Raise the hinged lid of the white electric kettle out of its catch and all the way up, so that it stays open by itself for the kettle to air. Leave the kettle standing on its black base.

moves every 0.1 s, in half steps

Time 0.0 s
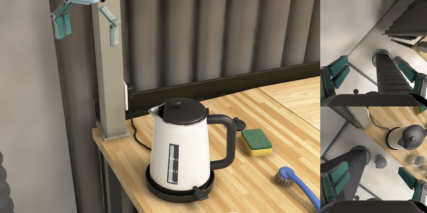C530 R457591477500600500591500458120e445513421 L361591591500600500591500458120e338553539

R500500500500500500487
R516508498502506500500
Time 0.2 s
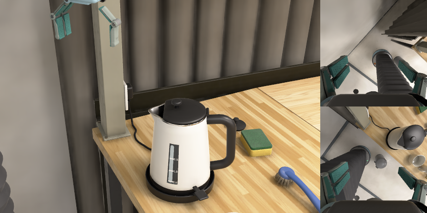C530 R457591477500600500590500457116e445513421 L361591591500600500591500458120e338553539

R538520497501516498471
R561528498503524497500
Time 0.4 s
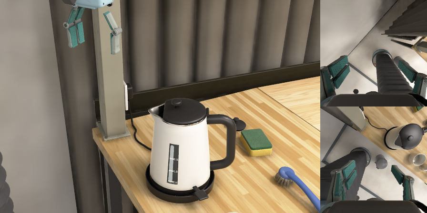C530 R462594476500600501587500451090e449516420 L361591591500600500591500458120e338552539

R573532497505528495480
R583534497504530493500
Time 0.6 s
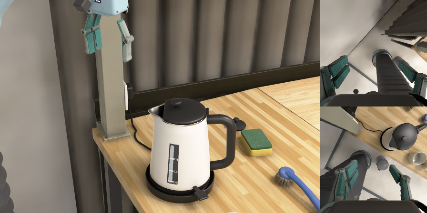C530 R471597476501600504581501442075e456523418 L362591591500600500591500458120e338552539

R587534496503532493471
R588534498502534491500
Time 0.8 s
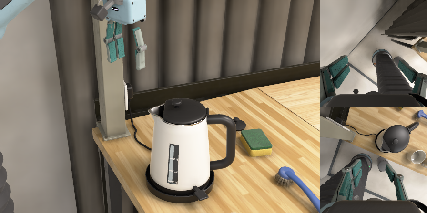C530 R481601476503600504573501432056e461529417 L362591591500600500591500458120e338552539

R586532498504534491486
R583532497504532491500
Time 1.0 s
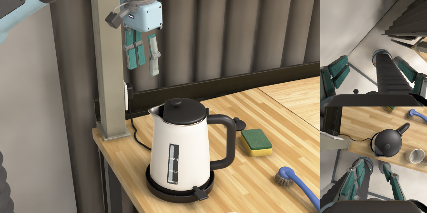C530 R490605475505600506564501423050e465534417 L362591591500600500591500458120e338552539

R582532497502530491500
R571528497502526491500
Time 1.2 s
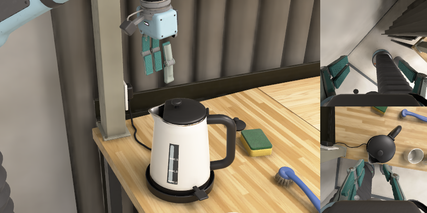C530 R498609475507600505556500417050e467537419 L362591591500600500591500458120e338552539

R559522496503522493500
R540514497503514493500
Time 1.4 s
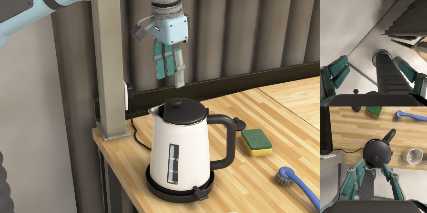C530 R504611474509599506549501413050e468539421 L362591591500600500591500458120e338552539

R516506498501506496500
hold
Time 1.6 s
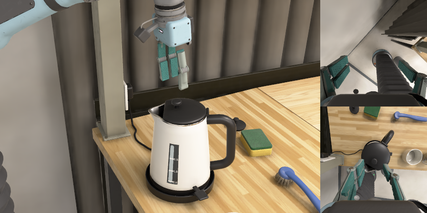C530 R505612474510599506548501412050e469539421 L362591591500600500591500458120e338552539

hold
hold
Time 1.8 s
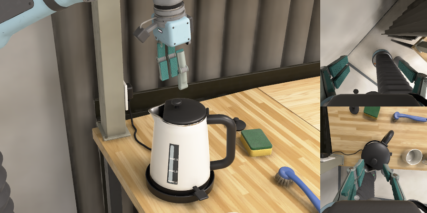C530 R505611474510599506548500412050e469539421 L361591591500600500591500458120e338552539

hold
R505520503
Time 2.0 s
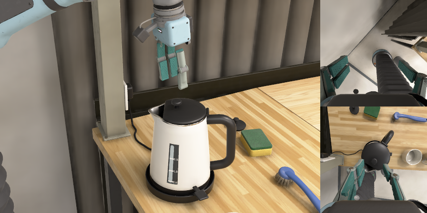C530 R505612475511599506548500412050e469539421 L361591591500600500591500458120e338552539

R509540504
R509548504
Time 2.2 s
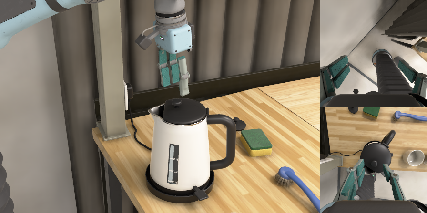C530 R506617475510599506548500412050e469541423 L362591591500600500591500458120e338552539

R505546503500500498494
R502538501
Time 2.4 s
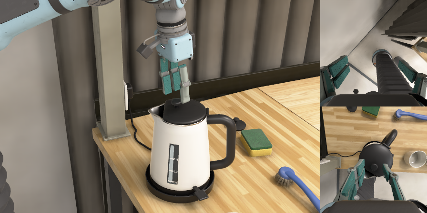C530 R507622475511599505548499412044e470542425 L362591591500600500591500458120e338552539

R500526502502500500490
R500516500
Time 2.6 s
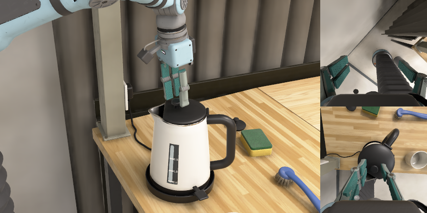C530 R507624476511599506548500412038e471543426 L362591591500600500591500458120e338552539

R500508500
R500504500500500500500
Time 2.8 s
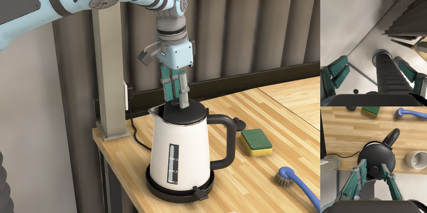C530 R507625476511599506548500412038e471544426 L362591591500600500591500458120e338552539

hold
hold
R500498500500500500484
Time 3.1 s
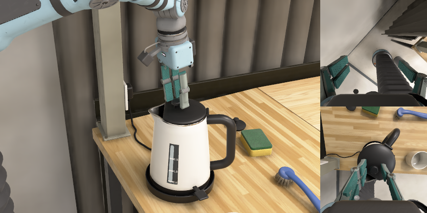C530 R507625476511599506548500412038e471544426 L362591591500600500591500458120e338552539

hold
hold
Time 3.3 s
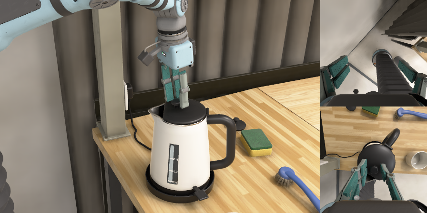C530 R507625476511599506548500412030e471544426 L362591591500600500591500458120e338552539

hold
hold
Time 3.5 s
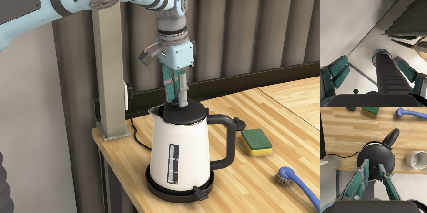C530 R507625475511599506548500412023e471544426 L362591591500600500591500458120e338552539

R499500502500500500497
hold
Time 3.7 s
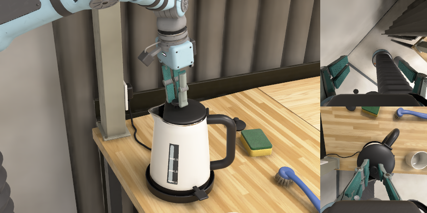C530 R507625475511599506548500412023e471544426 L362591591500600500591500458120e338552539

hold
R502494501505500503500
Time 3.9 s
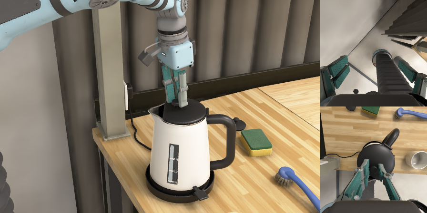C530 R507625475511599506548500412023e471544426 L362591591500600500591500458120e338552539

R504490501510500506500
R508484498512502507500
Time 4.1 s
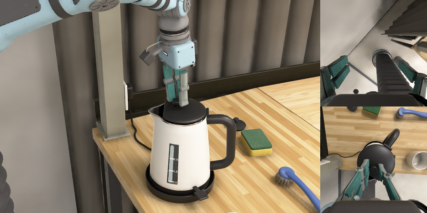C530 R508624475508599509548504412023e471545424 L362591591500600500591500458120e338552539

R512480497514502509500
R514476499519504510500
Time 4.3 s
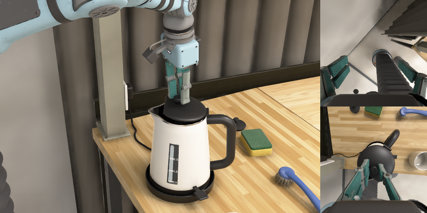C530 R509622475505599514547510413023e472546421 L362591591500600500591500458120e338552539

R518476498521506509500
R520478499519508510500
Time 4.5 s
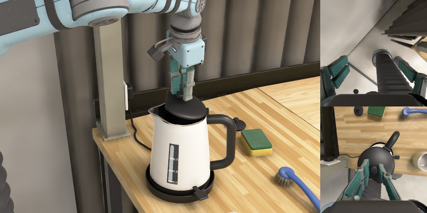C530 R511619475501598522545519413023e472549417 L362591591500600500591500458120e338552539

R522478499519510510500
R525480500519512510500
